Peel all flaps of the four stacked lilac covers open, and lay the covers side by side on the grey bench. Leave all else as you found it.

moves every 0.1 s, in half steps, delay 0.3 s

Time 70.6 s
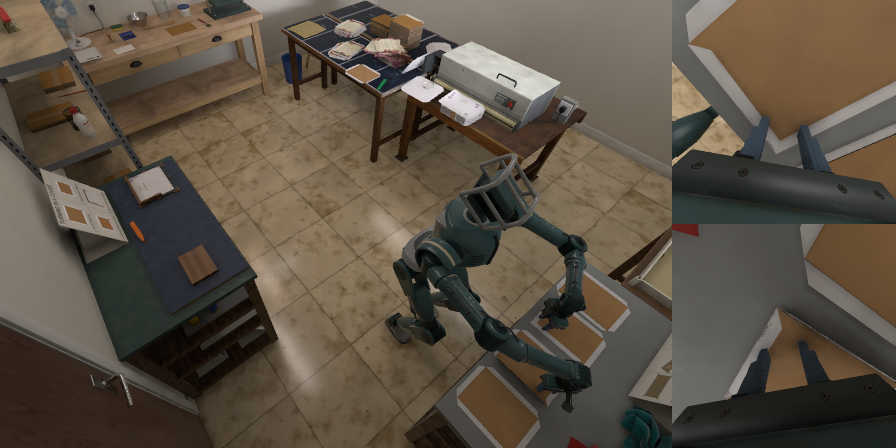C553 R694845321500600498401501514040e625773346 L715845381497600502488502401040e748800448

R486490525 L538490493
R489494511 L520494497
R499496490 L490498501
R500496472 L467496504
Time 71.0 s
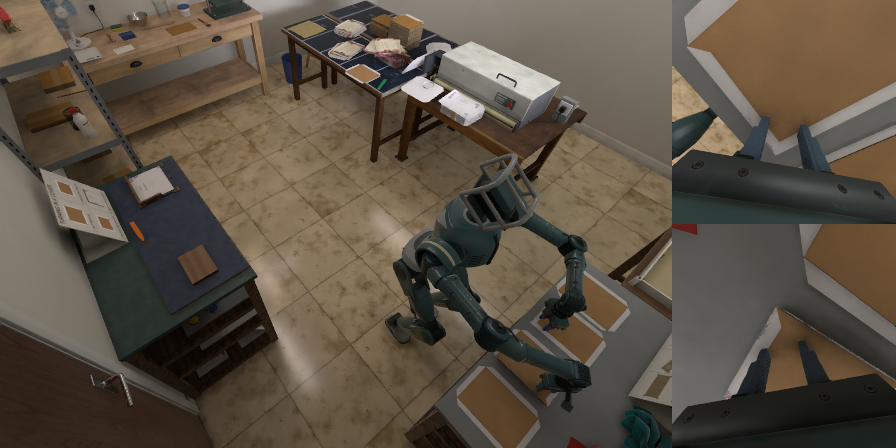C553 R694844322500600498401501514040e624772346 L717844381497600503488502401040e748799449

R499494465 L460494505
R498494466 L463496505
R496498473 L472498505
R495502474 L476502504
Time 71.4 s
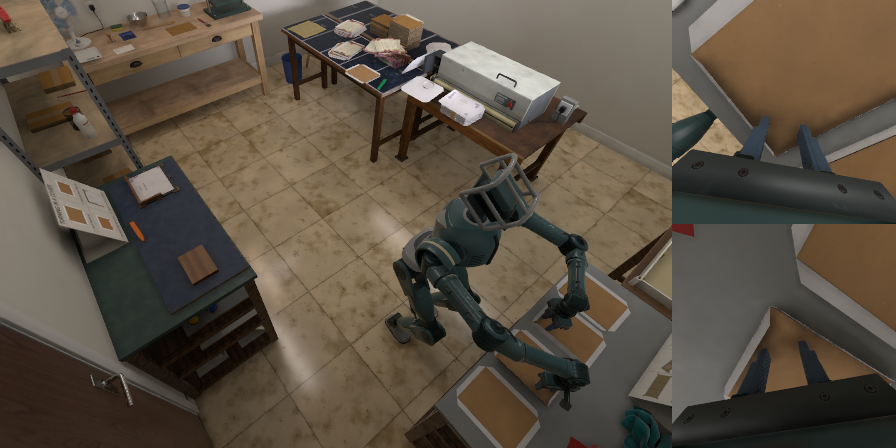C553 R692843320500600498401500514040e624772346 L715843381497600502488502401040e748799448

R496506476 L476508504
R497512480 L479514504
R497518483 L483516503
R497520489 L489516500
